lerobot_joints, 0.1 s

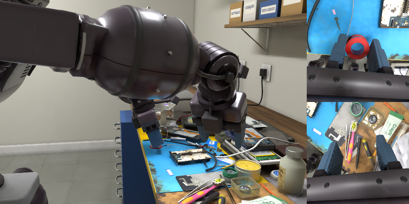R joints 79 93 -54 93 112 -54 144, 749 -418 154, 32 39 -86, 77 -64 0, 60. L joints 97 20 -68 92 46 -93 84, 654 -137 44, 34 -2 -94, -6 -100 0, 39. Torso joints 105. Camera 529 -917 346, 14 96 -23, 99 -15 0
{"right_j1.pos": 79.2, "right_j2.pos": 93.0, "right_j3.pos": -54.2, "right_j4.pos": 92.8, "right_j5.pos": 111.8, "right_j6.pos": -54.3, "right_j7.pos": 144.1, "right_grip.pos": 64, "left_j1.pos": 96.7, "left_j2.pos": 20.0, "left_j3.pos": -67.5, "left_j4.pos": 91.6, "left_j5.pos": 45.5, "left_j6.pos": -93.3, "left_j7.pos": 83.8, "left_grip.pos": 41, "t1.pos": 104.9}

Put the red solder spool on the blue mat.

{"right_j1.pos": 79.2, "right_j2.pos": 93.0, "right_j3.pos": -54.2, "right_j4.pos": 92.8, "right_j5.pos": 111.8, "right_j6.pos": -54.3, "right_j7.pos": 144.2, "right_grip.pos": 64, "left_j1.pos": 96.6, "left_j2.pos": 20.1, "left_j3.pos": -67.8, "left_j4.pos": 91.5, "left_j5.pos": 45.5, "left_j6.pos": -92.4, "left_j7.pos": 82.4, "left_grip.pos": 36, "t1.pos": 104.9}
